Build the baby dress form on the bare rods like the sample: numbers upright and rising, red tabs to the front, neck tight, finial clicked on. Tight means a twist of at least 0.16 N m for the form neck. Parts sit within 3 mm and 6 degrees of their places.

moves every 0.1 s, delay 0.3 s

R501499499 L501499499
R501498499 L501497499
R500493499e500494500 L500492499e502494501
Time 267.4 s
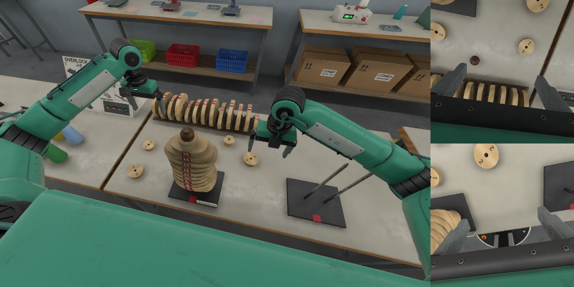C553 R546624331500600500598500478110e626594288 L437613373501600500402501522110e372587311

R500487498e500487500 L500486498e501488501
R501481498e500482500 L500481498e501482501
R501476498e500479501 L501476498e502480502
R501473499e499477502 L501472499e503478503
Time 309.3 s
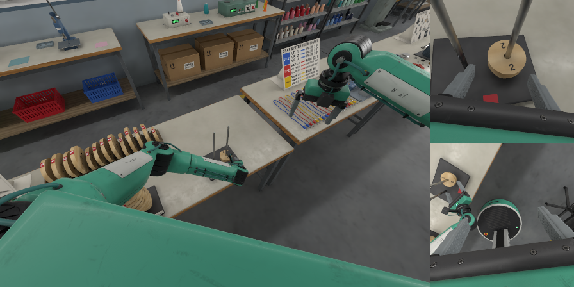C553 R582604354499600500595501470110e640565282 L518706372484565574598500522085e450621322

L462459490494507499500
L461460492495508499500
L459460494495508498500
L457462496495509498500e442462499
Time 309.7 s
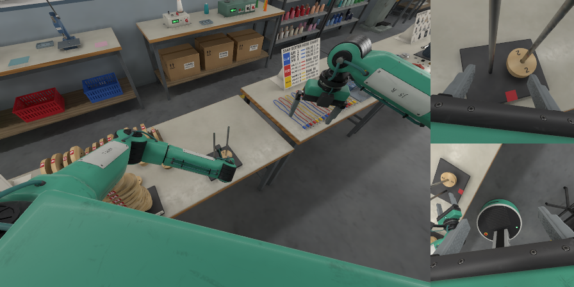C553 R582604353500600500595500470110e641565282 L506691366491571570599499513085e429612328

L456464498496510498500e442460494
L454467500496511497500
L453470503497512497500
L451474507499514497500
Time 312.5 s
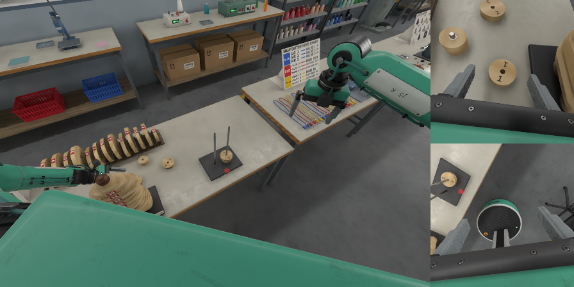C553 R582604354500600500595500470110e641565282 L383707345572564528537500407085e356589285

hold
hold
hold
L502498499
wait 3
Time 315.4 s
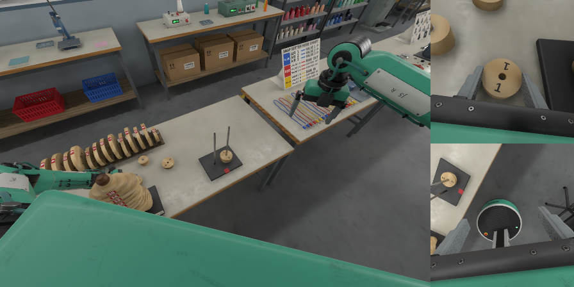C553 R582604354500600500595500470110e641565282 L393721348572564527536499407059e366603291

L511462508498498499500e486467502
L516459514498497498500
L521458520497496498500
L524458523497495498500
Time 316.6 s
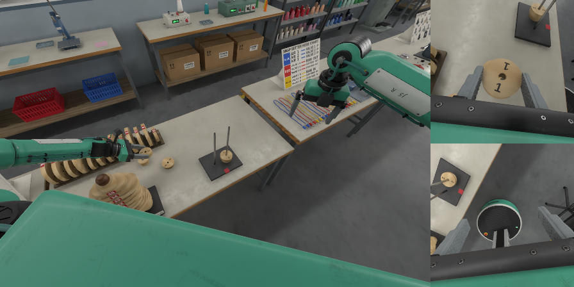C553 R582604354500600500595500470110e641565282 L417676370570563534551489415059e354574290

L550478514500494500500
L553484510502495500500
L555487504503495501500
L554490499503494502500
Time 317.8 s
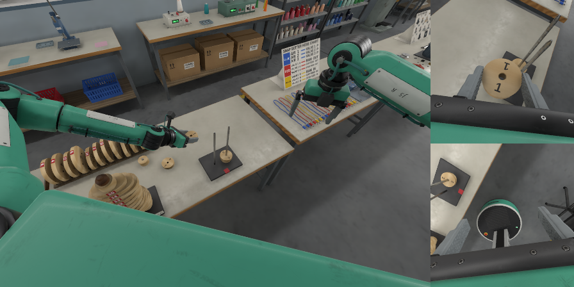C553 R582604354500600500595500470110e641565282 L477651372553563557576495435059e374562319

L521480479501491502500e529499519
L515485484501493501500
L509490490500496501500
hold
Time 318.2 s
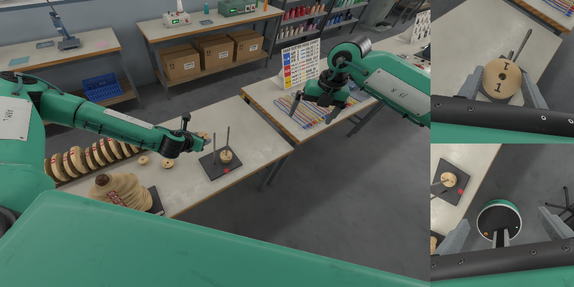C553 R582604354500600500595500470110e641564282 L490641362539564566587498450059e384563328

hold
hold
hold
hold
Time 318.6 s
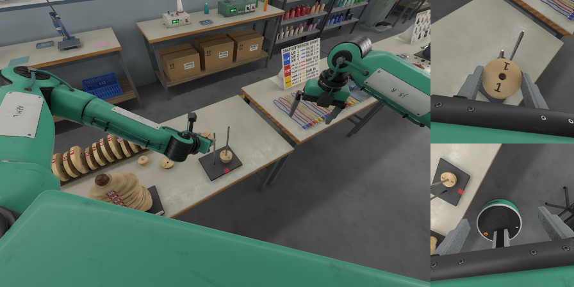C553 R582604354500600500595500470110e641565282 L494637359535565568589500454059e391562332

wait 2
L504500507
L508500517
L513500526501499500500
L516500531
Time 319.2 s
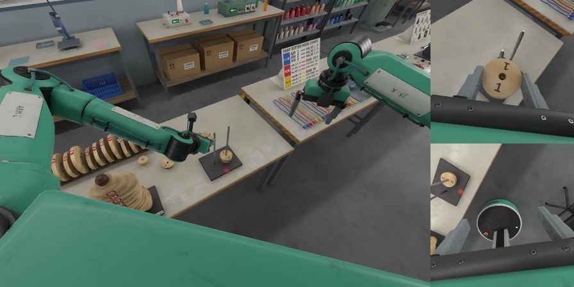C553 R582604354500600500595500470110e641565282 L494638359535565568589500454059e391562332

L515503529
L511507523
L505513512
L501517503
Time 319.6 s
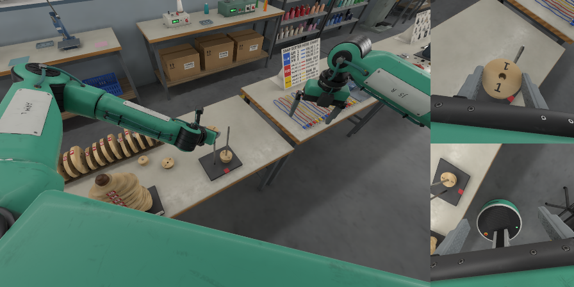C553 R582604354500600500595500470110e641565282 L500638371534564569589500455059e396562335

L499519499
L499521499
L500528499
L500535498e510521501
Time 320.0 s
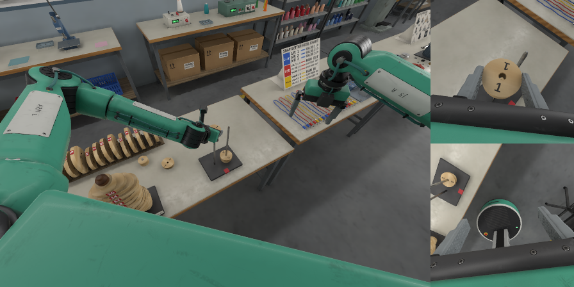C553 R582604353500600500595500470110e641565282 L502644375534564569589500455059e400565337

L500544498
L499550499
L499554499
L499554498
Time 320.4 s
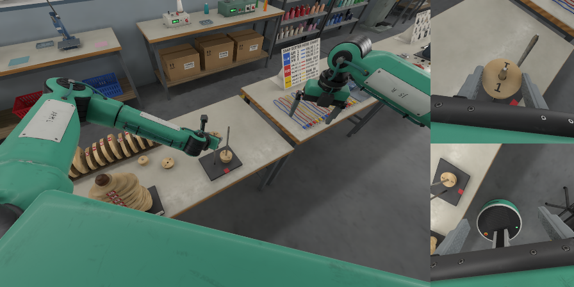C553 R582604354500600500595500470110e641565282 L502658376534564569589500455059e403572337

L499554498
L499554498e518535492
L499555499e520535491
L499554499e520535489
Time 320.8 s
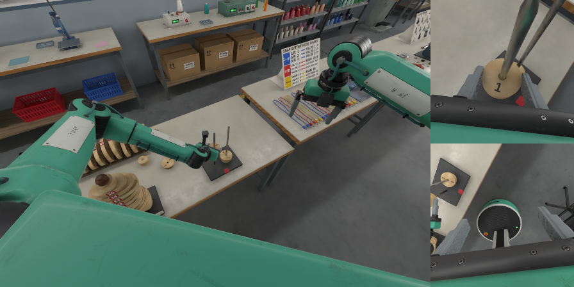C553 R582604353500600500595500470110e641565282 L502681375534564569589500455059e408587335

L499548498
L499539498
L499529499
L499520499
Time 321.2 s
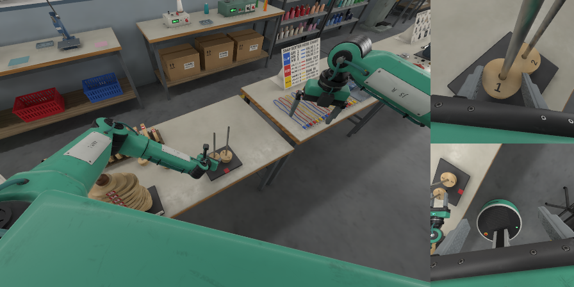C553 R582604353500600500595500470110e641564282 L502705375535564569589500455059e415602330

L499510499
hold
L499499499
hold
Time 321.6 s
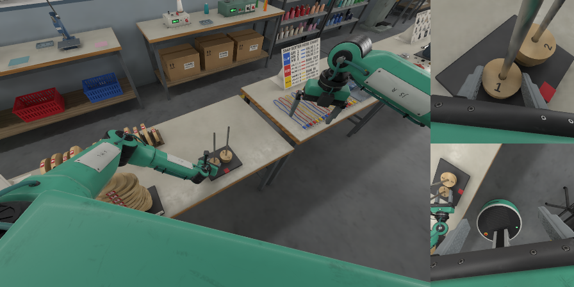C553 R582604353500600500595500470110e641564282 L502716375535564569589500455059e420612326

L499499499500501500514
hold
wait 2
L499498498
L496496491
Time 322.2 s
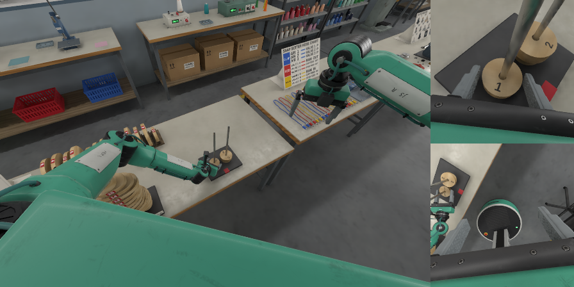C553 R582604354500600500595500470110e641564282 L502717375535564568589500455073e420612326

L492494483
L489493478
L486493479500499500500
L482491486498496501500
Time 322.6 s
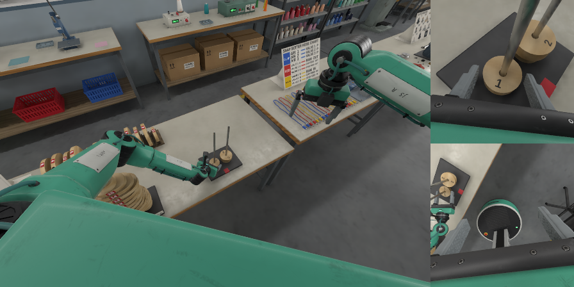C553 R582604353500600500595500470110e641564282 L501716373535564568589500455073e419612326

L478488497496493501500e487486504
L473484511493490501500e487479509
L468483521491487502500e487475510
L465482527491485502500e488473511
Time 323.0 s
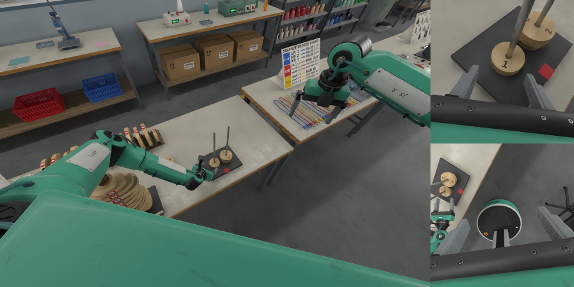C553 R582604354500600500595500470110e641564282 L494712366532566568591500458073e412611325

L464481527491484502500
L462480524491482502500
L462479520492481502500
L462480513493481502500
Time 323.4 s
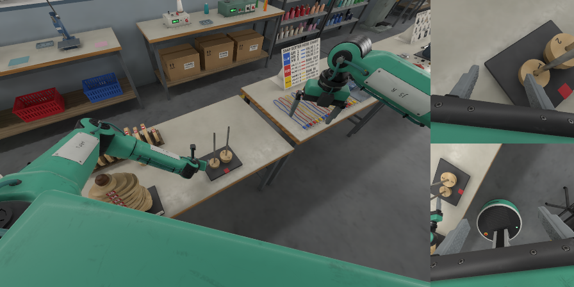C553 R582604354500600500595500470110e641564282 L481706375518574565597498476073e406600328

L461480508494481502500
L461481501496481502500
L461481495498481503500e486487497
L461481489499480503500e485489495
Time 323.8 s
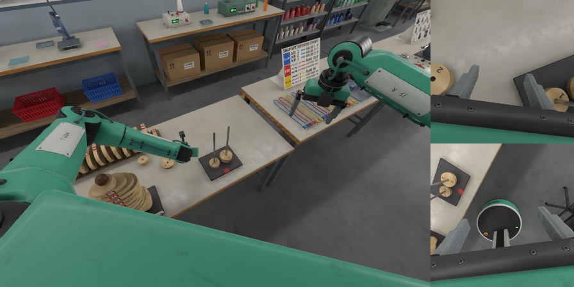C553 R582604353500600500595500470110e641564282 L465697383499582558600499503073e400590330

L462482483500480503500e483491493
L462483476501481503500
L464484471503481503500
L466486469504480504500
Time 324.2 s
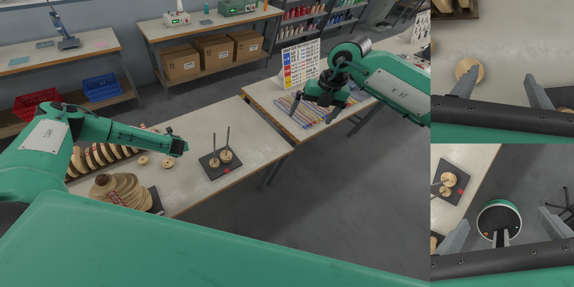C553 R582604353500600500595500470110e641565282 L448690380480583552595503531073e392585328

L470489470504481504500
L475493475504481504500
L481497481504481504500
L487502487504481504500
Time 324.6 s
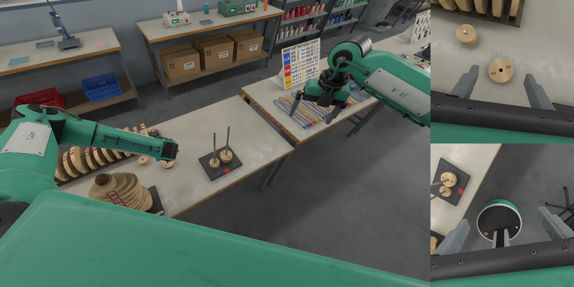C553 R582604354500600500595500470110e641564282 L434684369463580547582505557073e383583323

L491507491503481504500e515511507
L497510498503482504500
L501514502504482504500
L506518507504481504500
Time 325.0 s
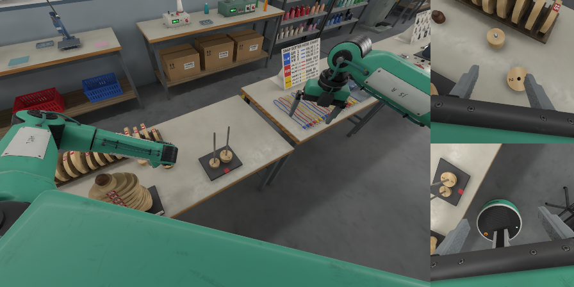C553 R582604354500600500595500470110e641564282 L426684362446575539563505578073e382585321

L510521512504481504500
L514525517503481504500
L517527519503482504500
L519526521503484503500
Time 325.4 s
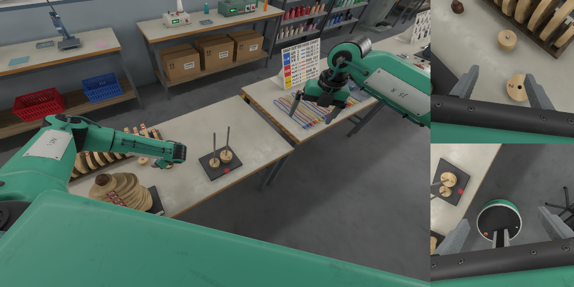C553 R582604354500600500595500470110e641565282 L427691364433570525539504592073e392593325

L519524520503486502500
L515519516502490502500
L510513510502494501500
L505505505
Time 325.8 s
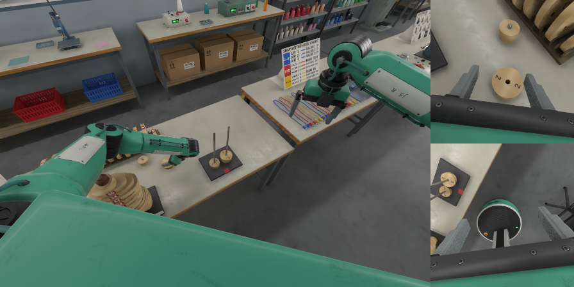C553 R582604353500600500595500470110e641564282 L434702372425565509514502599073e411605328

hold
L499499500500500500500
hold
hold
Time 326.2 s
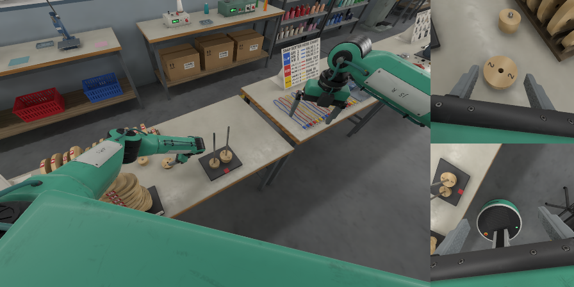C553 R582604353500600500595500470110e641564282 L438707376423564504505500600073e424611328

L497505499500500500524
L493512499
L489517499501501500500
L488519500
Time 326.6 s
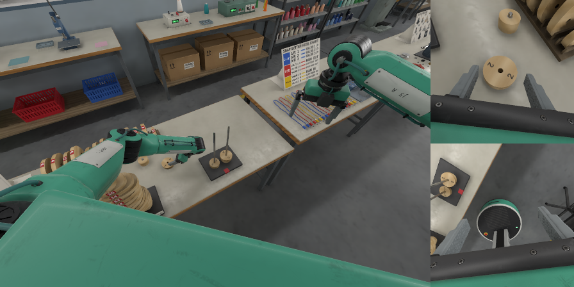C553 R582604353500600500595500470110e641564282 L437708376423564504505500600073e425611328

L488519500
L488517499
L490514500
L492510499
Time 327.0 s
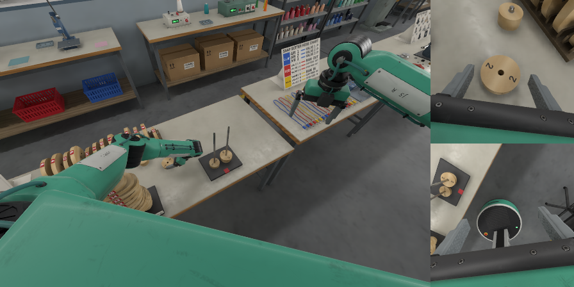C553 R582604353500600500595500470110e641564282 L433715377423564505506500600097e427615325

L495505499
hold
hold
hold
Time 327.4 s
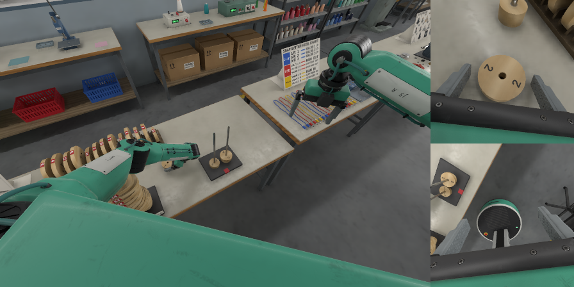C553 R582604353500600500595500470110e641564282 L429721377423564505506500600097e430619323

L500499499500500500460
L500499499500500500460
L500499499500500500460
L499498499500500500460
L499498499500500500490
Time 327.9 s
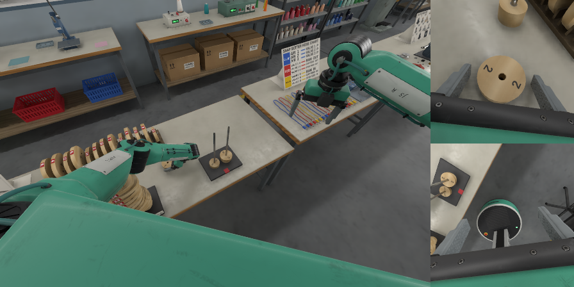C553 R582604353500600500595500470110e641564282 L429722377423564505506500600087e430619323

L500498499500500500490
L500494499500500500490
L500486499e492490506
L500477498500501499500e483484511
L502471498500503499500
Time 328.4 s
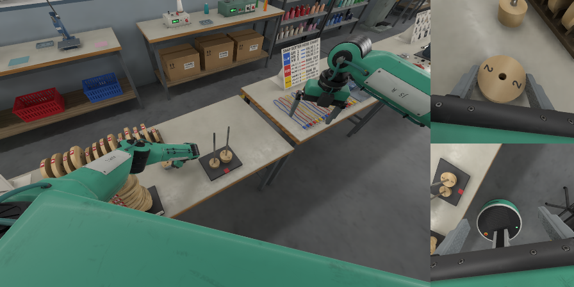C553 R582604353500600500595500470110e641564282 L429721377423564504506500600072e430619323

L506468497500507500500
L512467496500512501500
L516469495500515501500
L518472494500517500500
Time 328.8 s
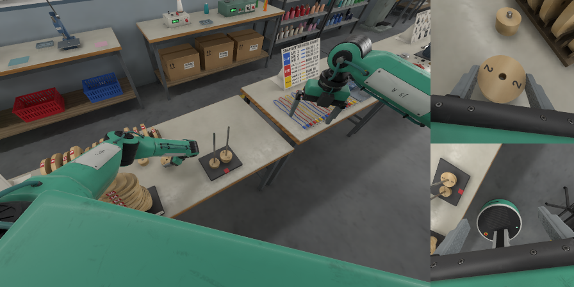C553 R582604353500600500595500470110e641564282 L430712376424565508509499600072e422613326

L519475494499518500500
L519476495499519500500
L519476495500519501500e494483507
L520476494500519501500e495482507
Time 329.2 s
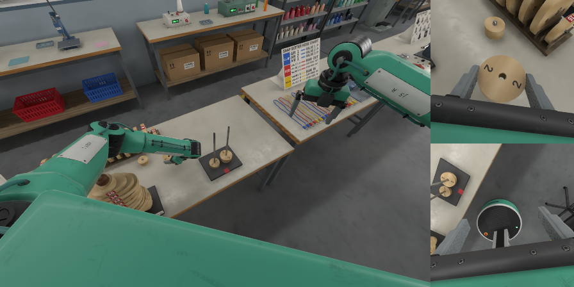C553 R582604353500600500595500470110e641564282 L437699375428565525532499595072e413604329

L521476494500518500500
L520476494500518500500
L520475494500519500500
L520476494500519500500
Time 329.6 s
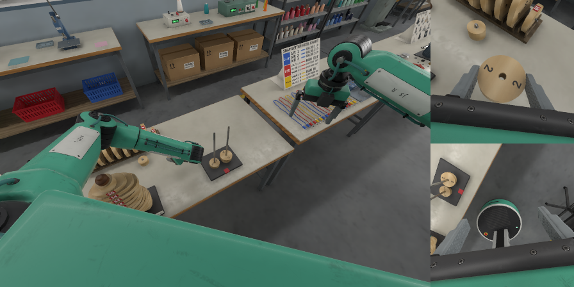C553 R582604353500600500595500470110e641565282 L446689373437564544557500582072e409597331

L521475494500519500500
L521476493500518500500
L522476493500518500500
L522476493500519500500e498481505
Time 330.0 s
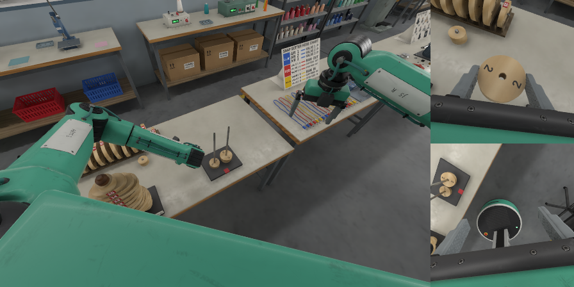C553 R582604353500600500595500470110e641565282 L454679370452564560578500563072e405590333

L521476493500519500500e497479505
L521476493500519500500
L521476492500519500500
L522475492500519500500
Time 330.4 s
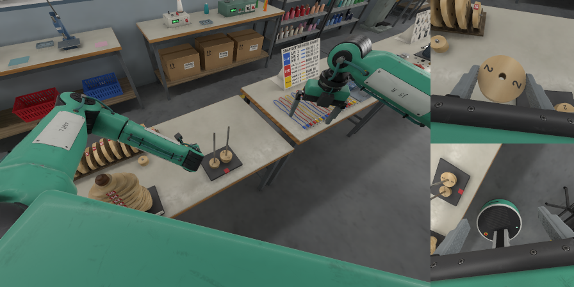C553 R582604354500600500595500470110e641565282 L464669368470564571592500539072e403582335

L522475492500519500500
L522476492500519500500e489488497
L522476491500519500500e488492495
L522476490500518500500e489488497
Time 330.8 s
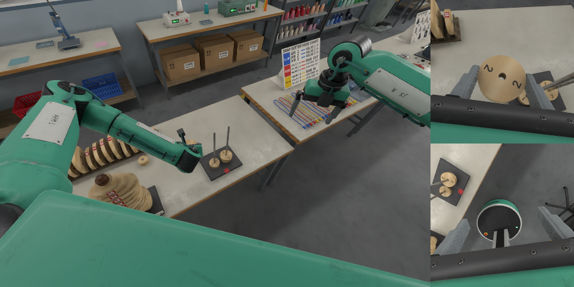C553 R582604354500600500595500470110e641564282 L473659365491564576599500512072e401574336

L522475491500519500500e493484498
L522476491500519499500e493479499
L520478490500518499500e494479499
L517479491500515500500e496482499
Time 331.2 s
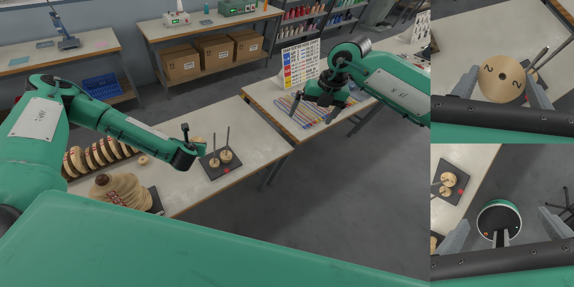C553 R582604354500600500595500470110e641565282 L483649361512564576599500484072e396569334

L514484493500512500500
L510488495500509500500
L506493496500506500500
hold
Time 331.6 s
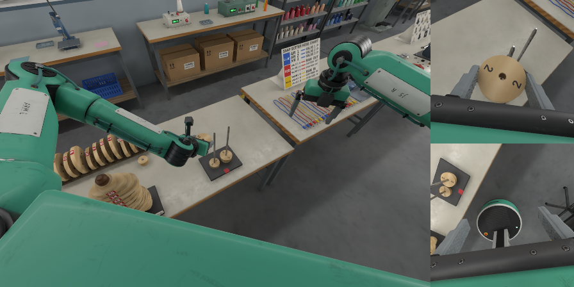C553 R582604354500600500595500470110e641565282 L490640358530564571592500461072e394561334

hold
hold
L504499507
L509499516
L514499526
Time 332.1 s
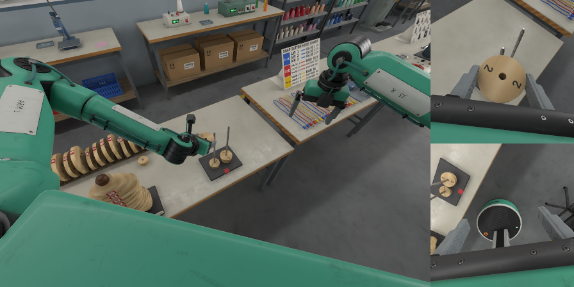C553 R582604354500600500595500470110e641565282 L493638357535564568589500455072e393558334

L516500532
L516502531
L513505526
L508510516
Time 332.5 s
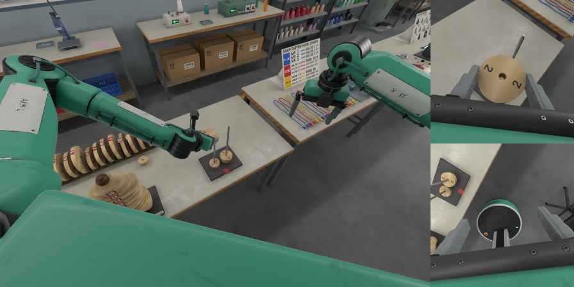C553 R582604354500600500595500470110e641565282 L496638364535564568589500455072e396557335

L503514507
L501517501
L499519499e507513502
L499524498e507515502
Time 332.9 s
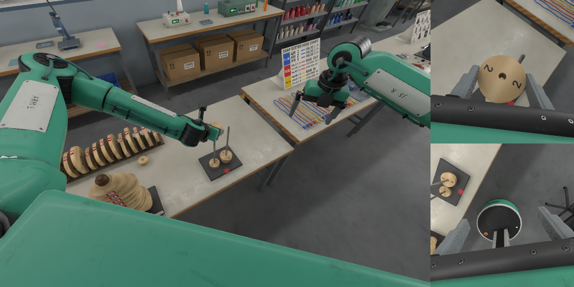C553 R582604353500600500595500470110e641565282 L502641375535564568589500455072e402558338

L500530499e507521501
L500538499e509528500
L500545499e512531500
L500551499
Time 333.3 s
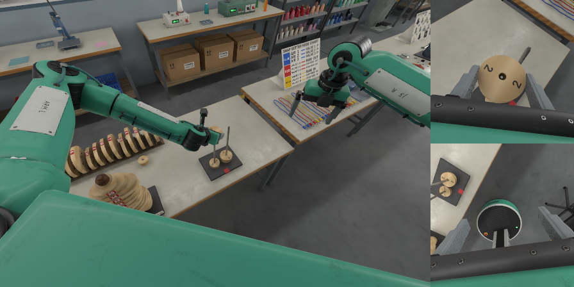C553 R582604353500600500595500470110e641564282 L502649376535564568589500455072e404563339

L500554499
L500553499
L499554499
L499554499
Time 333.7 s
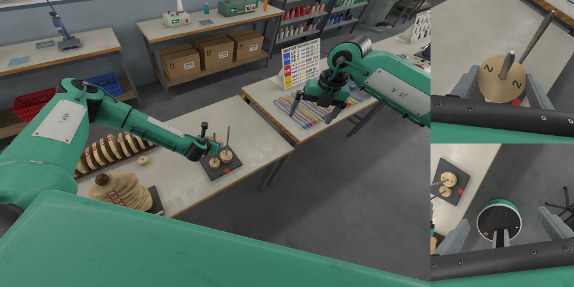C553 R582604354500600500595500470110e641564282 L502668376535564568589500455072e409576338

L499551499e519534491
L499546499
L500539498
L499529498
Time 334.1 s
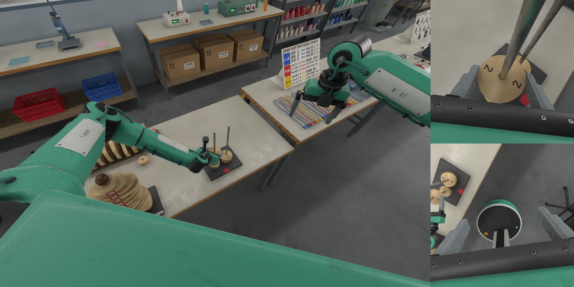C553 R582604354500600500595500470110e641564282 L502692376535564568589499455072e414593335

L499519499
L499509499
hold
hold
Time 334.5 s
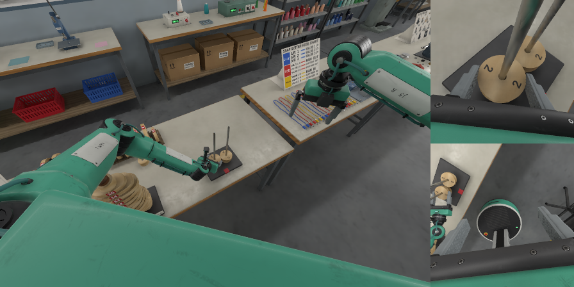C553 R582604354500600500595500470110e641565282 L502709376535564568589499455072e420605331

hold
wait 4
L499499499500500500514
L499499499500500500513
hold
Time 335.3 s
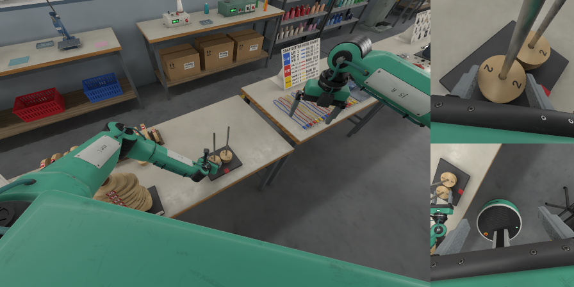C553 R582604353500600500595500470110e641565282 L502712376535564568589499455072e421607330

hold
L498498495
L494495488
L490493480
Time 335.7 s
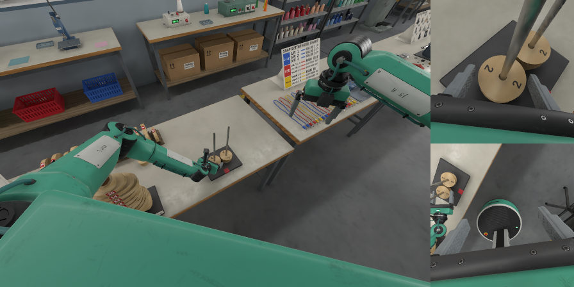C553 R582604353500600500595500470110e641565282 L502712376535564568589500455085e421607330

L487492476
L486488478
L487480484e484487502
L486470493e482478506
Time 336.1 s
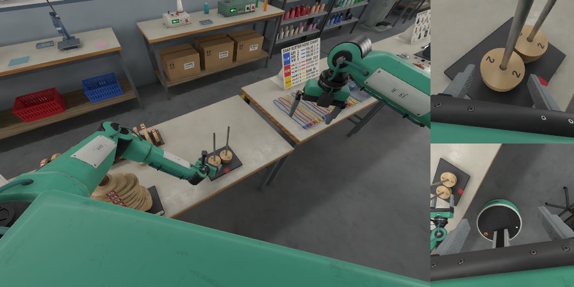C553 R582604353500600500595500470110e641565282 L499710370535564568589500455085e417606329

L486461502
L485454508500499500500
L486449511
L486447513500499500500
